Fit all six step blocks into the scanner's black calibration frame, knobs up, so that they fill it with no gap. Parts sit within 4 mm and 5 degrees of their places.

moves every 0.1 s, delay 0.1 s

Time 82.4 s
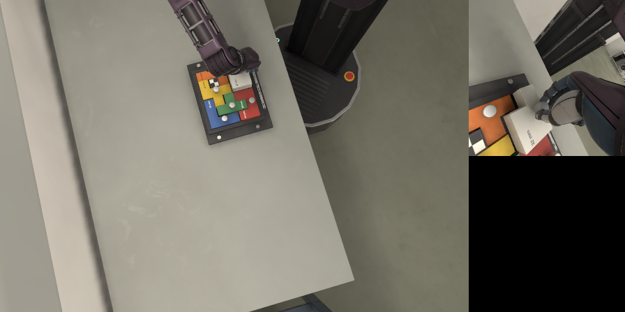C581 R508759356497599488572510568009t514531605i518555605m503551603r493527557l484528552e467685396

R501502501
R501501501
R502501501
R502501500
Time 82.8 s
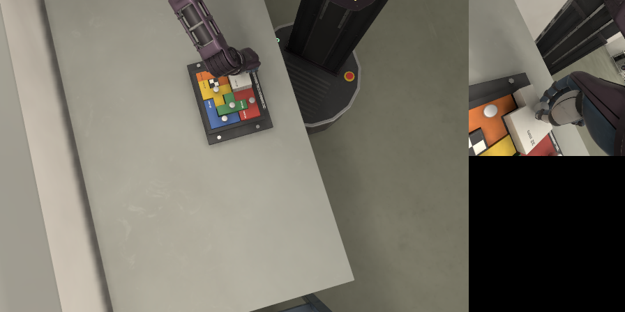C581 R507760357497599488572510568009t514531605i518555605m503551603r493527557l484528552e467686396

R501502500
R501501500
R501501501
R501502501
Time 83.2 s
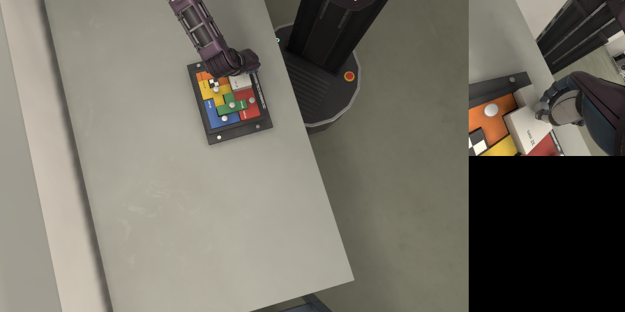C581 R508762356497599488573510568009t514531605i518555605m503551603r493527557l484528552e467686395

R501502500
R501502500
R501502500
R502502501
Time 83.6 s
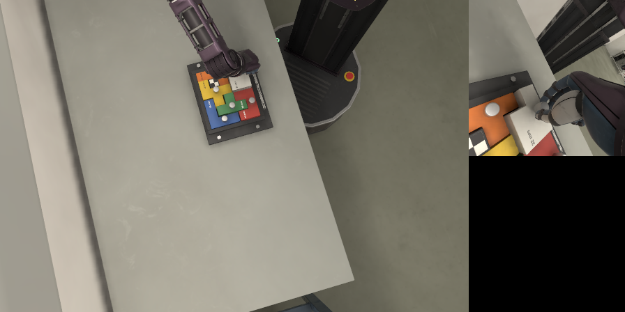C581 R507763356497599488573510568009t514531605i518555605m503551603r493527557l484528552e467687395

R502501501
R501500500
R501500500
R501498500
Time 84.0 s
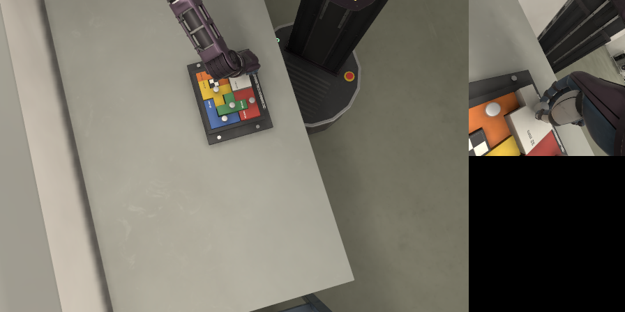C581 R507764356497599488572510568009t514531605i518555605m503551603r493527557l484528552e467688395

hold
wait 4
Rt502517494i499493498m500495498
Rt500489500i500505499m500505499
Rt502490500m501505499
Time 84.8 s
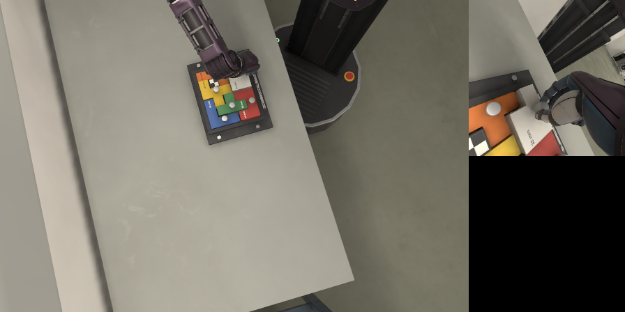C581 R507764356497599488572510568010t514531605i518556605m503551603r493527557l484528552e467688395

Rt503490499i499505499m502505499
R501501501t500488499i500507500m501506499
Rt498491499i500504501m500509501
Rt497495500i500501502m499506503
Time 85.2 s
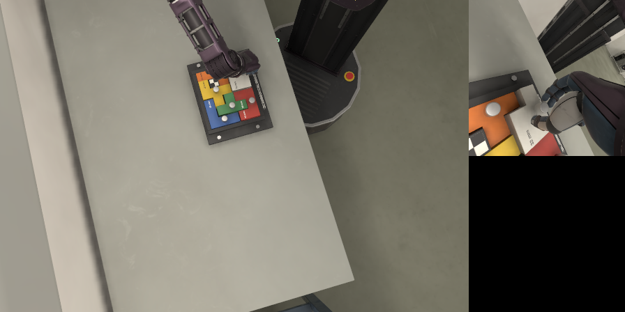C581 R507764357497599488572510568032t515517604i518563604m505559602r493527557l484528552e467688395

Rt498499500i500499501m499502502
Rt499501500m499500502
hold
hold
R501492500
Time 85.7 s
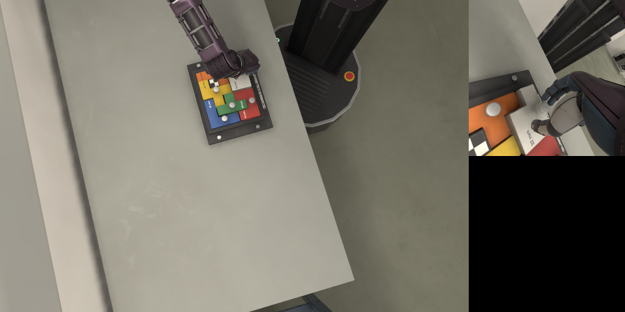C581 R507764357497599488572510568034t513516604i518562605m503562605r493527557l484528552e467688395

R502484500
R502472501
R503461502
R506454504e501475510
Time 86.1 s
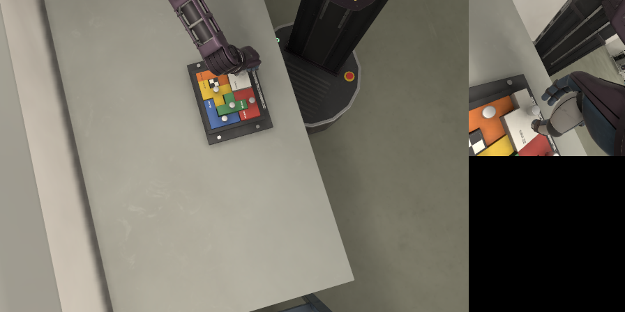C581 R508756357497599488572511568034t513516604i518562605m503562605r493527557l484528552e467685397

R510453507e504467509
R512454509e505468510
R512456509e504475512
R509463506e505478509
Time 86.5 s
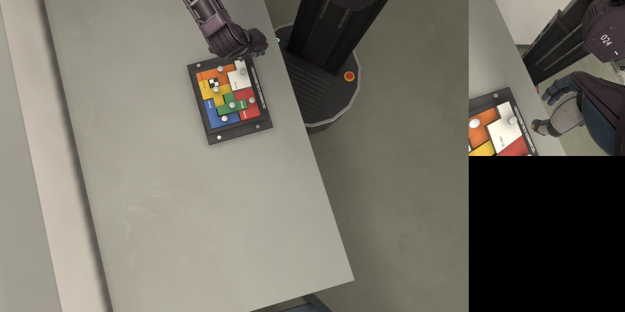C581 R511736360497599488572511568034t513516604i518562605m503562605r493527557l484528552e468673401

R506475504e506481505
R504488501e504488502
R502495500
hold
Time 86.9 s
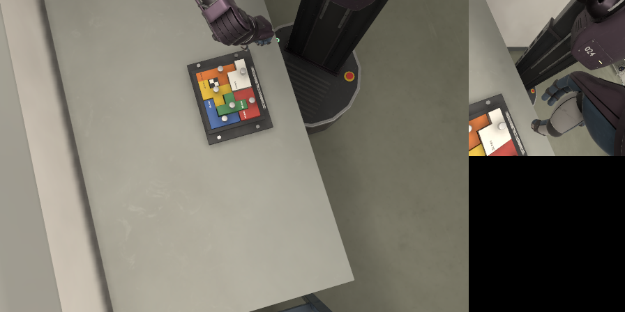C581 R513727361497599488572511568034t513516604i518562605m503562605r493527557l484528552e470665404

hold
hold
hold
hold
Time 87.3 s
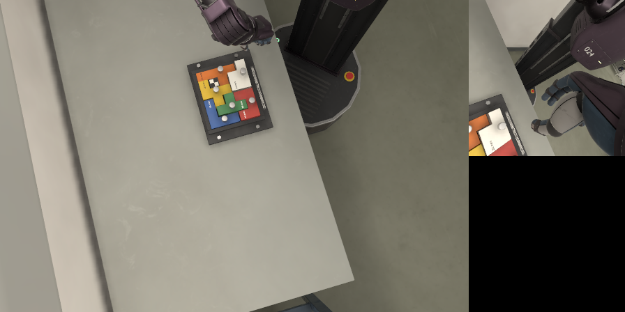C581 R513727361497599488572510568034t513516604i518562605m503562605r493527557l484528552e470665404

hold
R501500500
hold
hold
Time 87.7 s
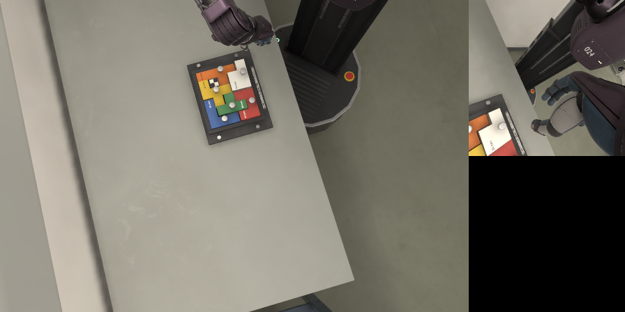C581 R513727361497599488572510568034t513516604i518562605m503562605r493527557l484528552e470665404

done
